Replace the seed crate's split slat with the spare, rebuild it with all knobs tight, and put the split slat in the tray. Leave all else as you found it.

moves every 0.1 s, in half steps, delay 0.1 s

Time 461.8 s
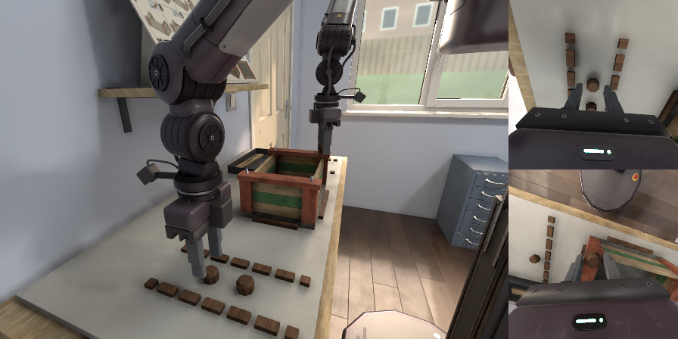C520 R550550419500600500501500400038e577427464 L478571329500600500537500593040e530456298

R504498502
hold
hold
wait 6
R503498503499512502500
R503498503499524502500
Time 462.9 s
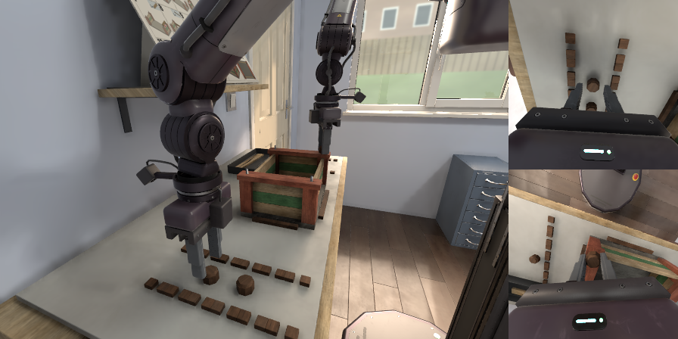C520 R550550419500600500500500400026e577427464 L478571329500600500537500593040e530456298

R503498503500536500500
R504498502500546500500
R504498502500550500500
R504498502500552500500
R504498502499552502500e503514508
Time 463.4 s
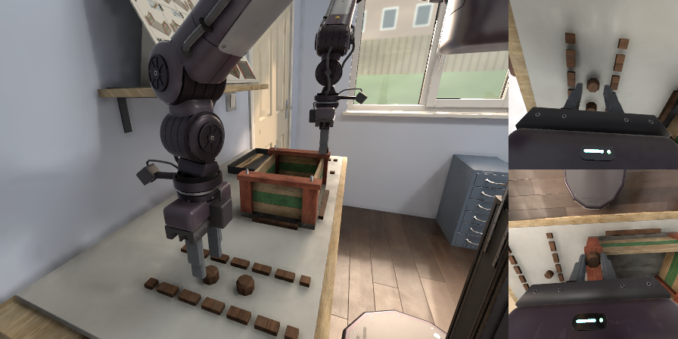C520 R550550419500600500461500408026e578431468 L478571329500600500537500593040e530456298

R504498502499550502500
R504498502500550500500
R502498501500552500500
R502498501500550500500
R502498501500550500500
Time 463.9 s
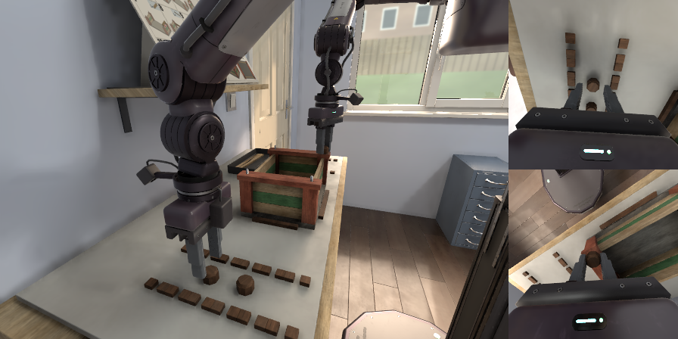C520 R550550419500600500422500437026e579435471 L478571329500600500537500593040e530456297

R502498501500550500500
R502498501500550500500e501512507
R502498501500552500500e501512503
R502498501500552500500
R502498501500550500500
